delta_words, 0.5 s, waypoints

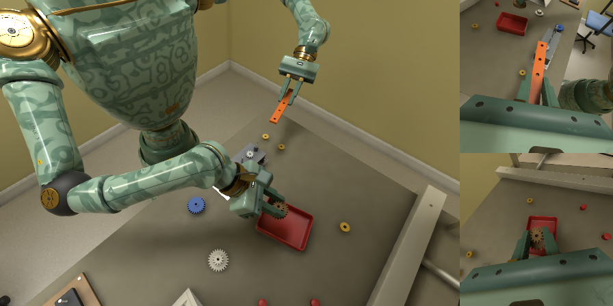R 112 468 180, 76 64 -15, -18 -1 -98, 26. L 176 442 516, -37 65 -67, -88 0 48, 21. Base. Camera 588, 0 82 58, 100 0 0

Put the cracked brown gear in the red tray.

R right 20 down 26 near 6 cw 1 close 10 L right 0 close 6 B500500500
